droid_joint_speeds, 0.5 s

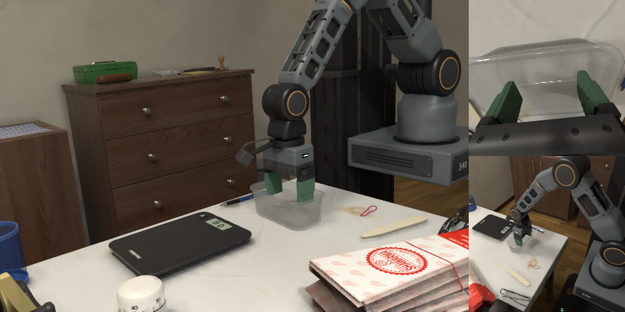R joints 95 37 105 0 38 -5, 24 -451 49, 0 0 -100, -100 -1 0, 80. Torso joints 405. Camera 654 -1044 353, -78 57 -25, 60 79 -7

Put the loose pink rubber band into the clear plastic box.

[0.16, -0.21, 0.40, 0.00, -0.19, -0.16, 0.15, 0.000]
